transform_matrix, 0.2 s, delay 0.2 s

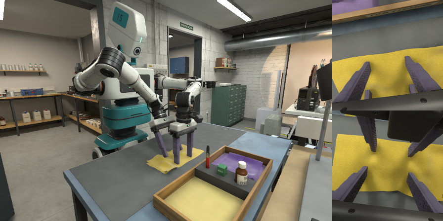R 424 -6 21, 48 -1 -88, -3 -100 0, 89. L 491 -12 16, 0 0 -100, -3 -100 0, 77. Base. Camera 892 -532 364, -68 70 -20, 72 70 -1
right matrix: 0.877 -0.027 0.480 0.424 -0.025 -1.000 -0.012 -0.006 0.480 -0.002 -0.877 0.021; gripper: 0.089
left matrix: 1.000 -0.026 0.004 0.491 -0.026 -1.000 -0.002 -0.012 0.004 0.001 -1.000 0.016; gripper: 0.077
base: 0.000 0.000 0.000

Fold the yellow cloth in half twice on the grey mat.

right matrix: 0.827 -0.015 0.563 0.414 -0.019 -1.000 0.002 -0.019 0.563 -0.012 -0.827 0.034
left matrix: 1.000 -0.025 0.001 0.491 -0.025 -0.999 -0.031 -0.012 0.002 0.031 -1.000 0.013
